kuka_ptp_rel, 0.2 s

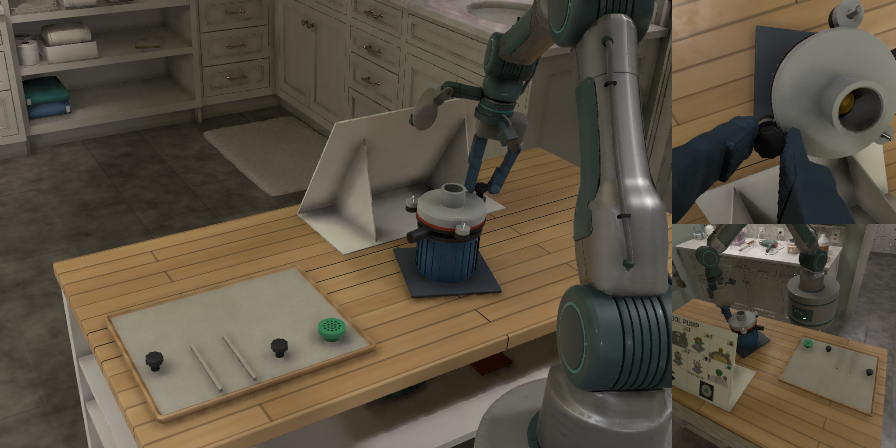R joints 20 31 92 10 57 3, 592 -167 165, 6 13 -99, 47 87 14, 25. Torso joints 185. Camera -511 625 805, 80 -37 -48, -41 -91 2

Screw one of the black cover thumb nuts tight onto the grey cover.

PTP_REL {A1 -0.47, A2 -1.02, A3 1.89, A4 -1.71, A5 -4.05, A6 26.00}
GRIP(10.8)
